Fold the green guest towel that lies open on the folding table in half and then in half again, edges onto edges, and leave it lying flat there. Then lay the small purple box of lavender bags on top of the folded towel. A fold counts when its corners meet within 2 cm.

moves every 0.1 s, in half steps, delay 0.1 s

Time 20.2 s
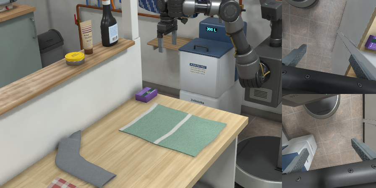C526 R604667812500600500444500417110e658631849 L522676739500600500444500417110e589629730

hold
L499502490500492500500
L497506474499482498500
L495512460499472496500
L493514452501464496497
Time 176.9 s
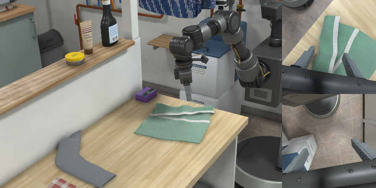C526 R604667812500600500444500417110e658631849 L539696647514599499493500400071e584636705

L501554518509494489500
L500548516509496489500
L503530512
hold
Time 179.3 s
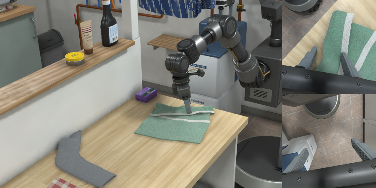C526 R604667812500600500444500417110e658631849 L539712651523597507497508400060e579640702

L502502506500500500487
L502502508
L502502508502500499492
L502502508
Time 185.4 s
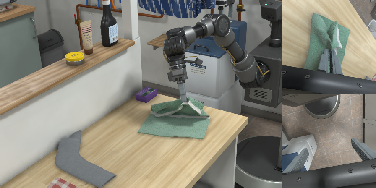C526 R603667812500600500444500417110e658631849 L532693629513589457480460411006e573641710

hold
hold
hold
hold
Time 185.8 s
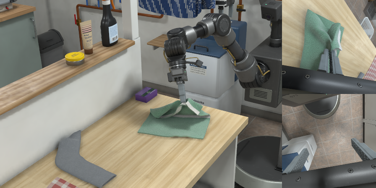C526 R604667812500600500444500417110e658631849 L531692627511587451479454414006e574640710

hold
hold
L500500500
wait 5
L499500496493504506500
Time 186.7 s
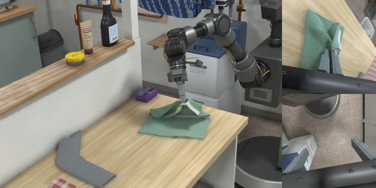C526 R604667812500600500444500417110e658631849 L531692627511587451479454414006e574640710

L495498491485510514500
L495496489482512517500
L497494488481512520500e546470508
L494496487481514520500e543474513
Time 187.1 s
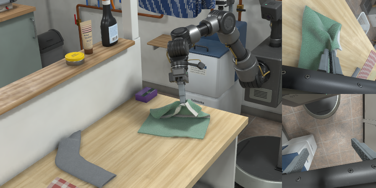C526 R604666812500600500444500417110e658631849 L530692625501582443479445420006e582635710

L492496488481514520500e536478519
L495496491482512519500e526484520
L496496493486510516500e519486518
L497496497491506511500e511492509
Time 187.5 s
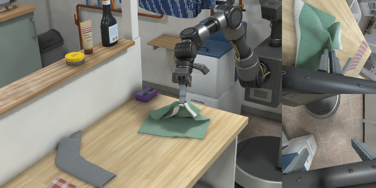C526 R604667812500600500444500417110e658631849 L529691622486574434480433429005e587632713

hold
hold
hold
hold
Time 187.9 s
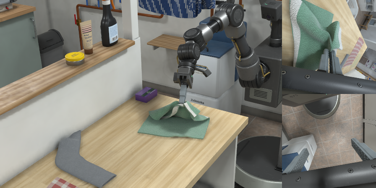C526 R604667812500600500444500417110e658631849 L529691622481571432481429432005e589631714

hold
L504508505
L506518513e494498516
L507522517499502498500e492498523
L507522517e491500521
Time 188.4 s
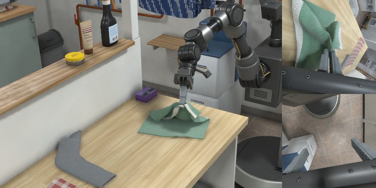C526 R604667812500600500444500417110e658631849 L530694624481571432480429432005e588631717

L506524513e492502517
L505526511e489502513
L504528507502500499500e488504508
L501526504e486506504
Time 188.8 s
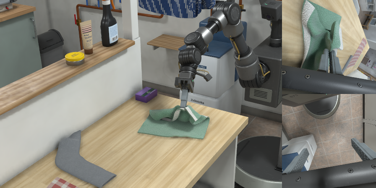C526 R604666812500600500444500417110e658631849 L530699626481571432480430432005e587631719

L500516500502500499500e490504501
Le496502501
L502500499
hold
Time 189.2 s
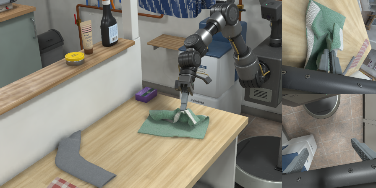C526 R604667812500600500444500417110e658631849 L531702626481572433480431431005e585632720

hold
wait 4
L501496502
L504486515503498497500e494498522
L508476529505494495500e489498542
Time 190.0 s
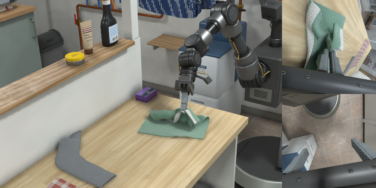C526 R604667811500600500444500417110e658631849 L531701627482573434480431430005e584632721

L509472541509492494500e485500552
L510476545512492491500e486504547
L513488548517492487500e484506540
L516500552521492484500e483508529
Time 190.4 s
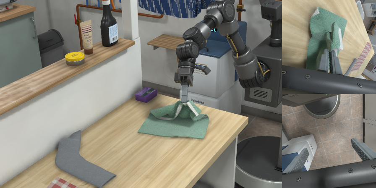C526 R604667812500600500444500417110e658631849 L533696636491579439480439424005e581632731

L516510552524492481500
L514516552526492481500
L514522550528494482500
L513530546530496481500
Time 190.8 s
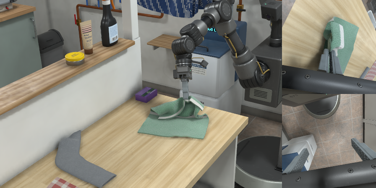C526 R604667812500600500444500417110e658631849 L536699647504589454477456413005e580633733

L512532542528496482500
L510530537524496483500
L506518521516498489500
L503508510
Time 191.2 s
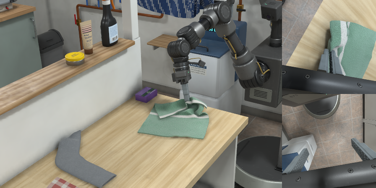C526 R604667812500600500444500417110e658631849 L538705654515594468475472407005e578634730

hold
hold
hold
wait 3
L500490494488500503500
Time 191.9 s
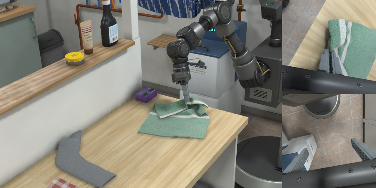C526 R604667812500600500444500417110e658631849 L538705654515594470475474407005e578634729

L499482488475500507500
L499478482469500508500
L498480476469500508500
L495490466477498506500
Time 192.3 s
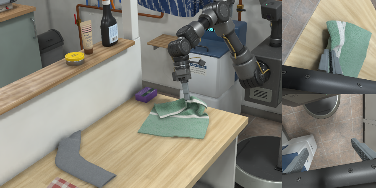C526 R604667812500600500444500417110e658631849 L538702652511588455477458412005e577635738

L493498458485500504500
L493508458494500502500
L497514466504500499500
L498520478515500496500
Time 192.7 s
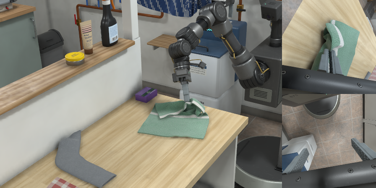C526 R604667812500600500444500417110e658631849 L536702645510584447478450416005e574636736

L501524487525500493500
L500526494531500494500
L501524496529500494500
L501514498519500495500
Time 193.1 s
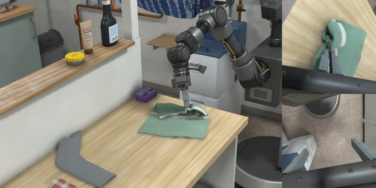C526 R604667812500600500444500417110e658631849 L536706641513591461477464409005e573637724

hold
L501502502
hold
hold
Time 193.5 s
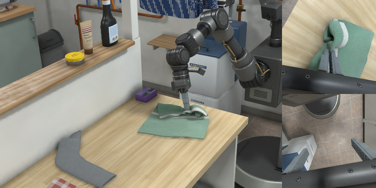C526 R604667812500600500444500417110e658631849 L536708641515594468476472407005e573638719

hold
L499508498515502496500
L498512494531502492500
L498516492539500490500
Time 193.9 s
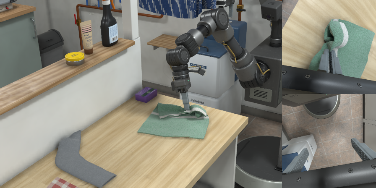C526 R604667812500600500444500417110e658631849 L536708641516594471475475406005e573638717

L498516494537500490500
L499514498529500492500
L501512502521500494500
L501512502
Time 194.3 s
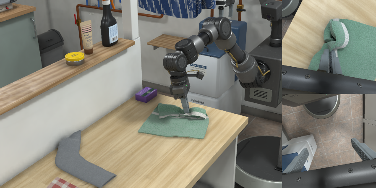C526 R604667812500600500444500417110e658631849 L536710640522597494474500403005e574643702

hold
hold
hold
hold
L502506501498500501515
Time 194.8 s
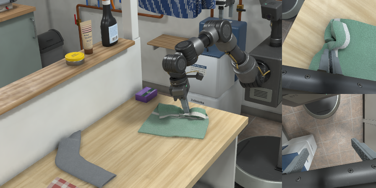C526 R604667812500600500444500417110e658631849 L536710640523597498474504403005e574645699

L504504505494500502500
L504504505
hold
hold
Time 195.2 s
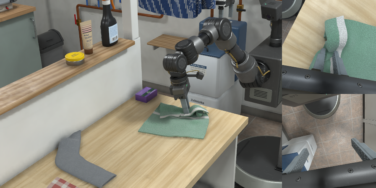C526 R604667812500600500444500417110e658631849 L536710641522597495474501403020e574643701

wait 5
L500500500
hold
hold
L498476501499496504507
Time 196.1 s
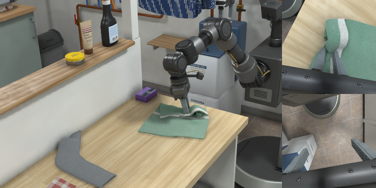C526 R604667812500600500444500417110e658631849 L536710641522597496474502403020e574643701

L490454503498492507522
L472442505500486515500
L452448507501482520536
L436460507504478524500
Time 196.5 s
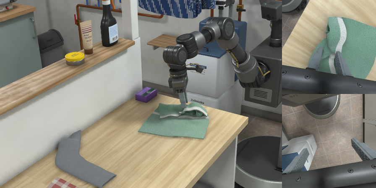C526 R604667812500600500444500417110e658631849 L532701641515599497482499402041e577642701

L428472509504476524521
L431486515505476526500e495512481
L439494519503478526513e491512488
L448500522503480526500e484520486
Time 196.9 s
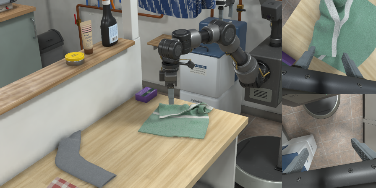C526 R604667811500600500444500417110e658631849 L518696643498600501498501400076e577644695

L450504522503482526500e476530480
L458510522504482524508e474534474
L464510520503484520500e474536474
L478506516504488514500e480528481
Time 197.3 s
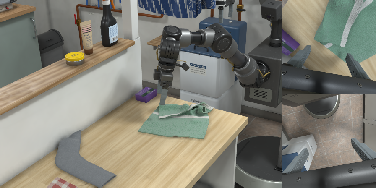C526 R603667812500600500444500417110e658631849 L508697648479598501511504401090e573649691

Le489516491
hold
hold
hold
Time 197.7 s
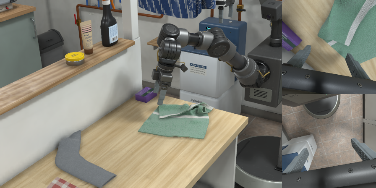C526 R604667812500600500444500417110e658631849 L506698649475597502514505401090e571653688

hold
L525496501498502492492
L552492502497504482479
L578486504497504474500
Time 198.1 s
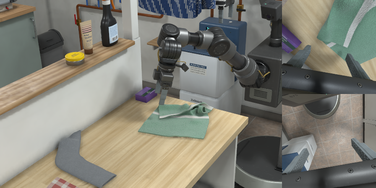C526 R604667811500600500444500417110e658631849 L511697649481598501513504401081e572651690

L590484504498504469477
L597488505499506467500
L599494504499506467494
L599502504501506466500
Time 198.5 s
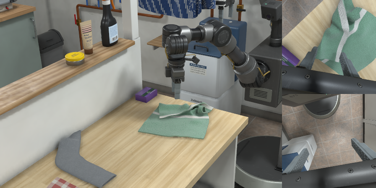C526 R604667812500600500444500417110e658631849 L528695650500600500510500400052e573646697

L597510507501506466493
L598516509501506466500
L593516508502506468496
L580512505501506475500
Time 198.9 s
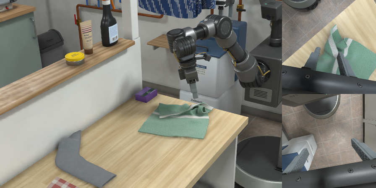C526 R604667812500600500444500417110e658631849 L547697652522597501506499400040e575641705

L561510504501506479500
L536506503
hold
hold
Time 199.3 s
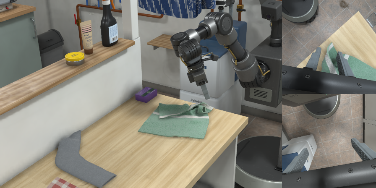C526 R604667812500600500444500417110e658631849 L558699653533594500502500400041e576639709

hold
L502518501501502498494
L505536503501504498492
L504546501501506498500e536490474
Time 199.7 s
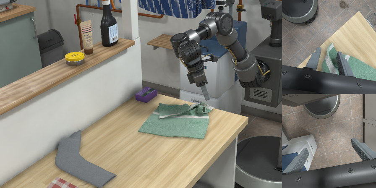C526 R604667812500600500444500417110e658631849 L558701653534594501502500400041e577639708

L502544501e534484497
L501542504e523484510
L499538504e517490508
L498524501e509494502
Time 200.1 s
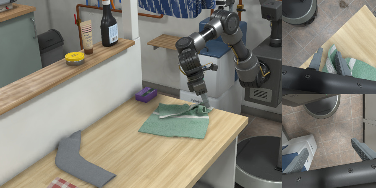C526 R604667812500600500444500417110e658631849 L559711653536593500499501400033e582636706

hold
L500500500
hold
hold
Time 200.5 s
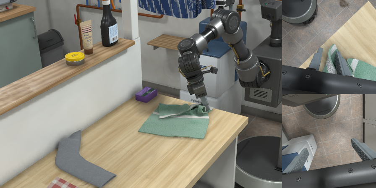C526 R604667812500600500444500417110e658631849 L558713653535594500499500400033e583636706

hold
L500500500498502501490
L500500500499502502478
L499500498
L499500496500500500476
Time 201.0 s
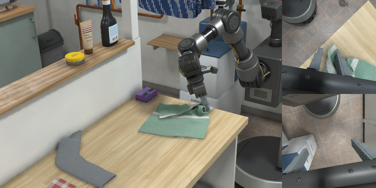C526 R604667812500600500444500417110e658631849 L558713653534594499498500400017e584635706

L499500496
L499500498
L501500498
hold
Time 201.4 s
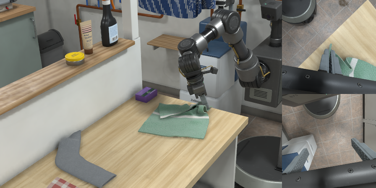C526 R604667812500600500444500417110e658631849 L558713652534594499498500400003e584636706

hold
hold
L500480500
L499460498500502500500
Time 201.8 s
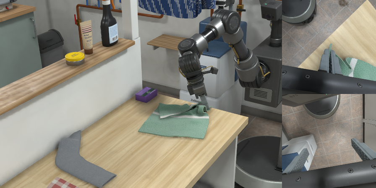C526 R604667811500600500444500417110e658631849 L558712652534594499498500400003e583636707

L497450497
L496452493500504500500
L495456483500506500500
L493462473500508500500
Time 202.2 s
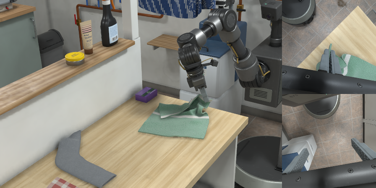C526 R604667812500600500444500417110e658631849 L557702650534594498495500400003e580636712

L490468463500510500500
L488474458500512500500
L488478458500512500500
L490482463500512500500
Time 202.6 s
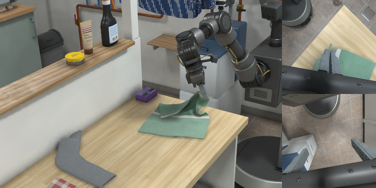C526 R604667812500600500444500417110e658631849 L555696643534594496489500401003e575639710

L494488479
L498496492
hold
hold
hold
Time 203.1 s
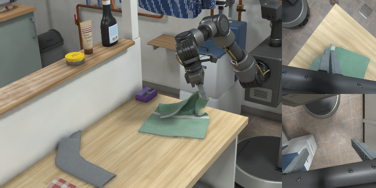C526 R604667812500600500444500417110e658631849 L554695639534594495485500401003e573641708

hold
L495500481500504500500
L491502459500506500500
L489506445500508500500
L487508445500508500500
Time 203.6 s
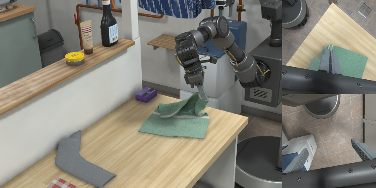C526 R604667812500600500444500417110e658631849 L553695635534594494483500401003e571644705

L488508447498506501500
L488510449498506501500
L488518449498506501500
L489524451500506500500
